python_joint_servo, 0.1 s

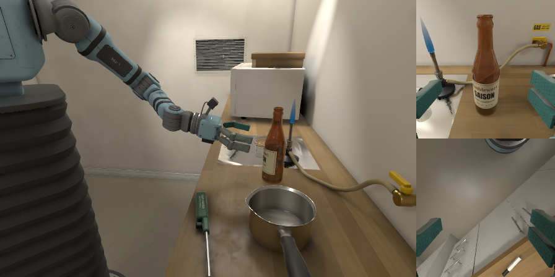R joints 70 0 45 0 -115 0, 552 -212 227, 0 0 -100, 0 100 0, 120. L joints -20 46 102 -40 -54 -86, 386 568 143, 68 70 -20, 72 -70 -1, 120. Torso joints 487. Camera 817 106 383, -75 54 -37, 59 81 -2
right.servo_j([1.219, -0.001, 0.789, -0.001, -2.008, 0.000])
right.gripper.move(0.120)
left.servo_j([-0.341, 0.804, 1.783, -0.691, -0.935, -1.493])
left.gripper.move(0.120)
torso.move(0.487)

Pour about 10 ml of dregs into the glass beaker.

right.servo_j([1.222, -0.001, 0.782, -0.001, -2.005, 0.000])
left.servo_j([-0.233, 0.744, 1.599, -0.745, -0.800, -1.482])
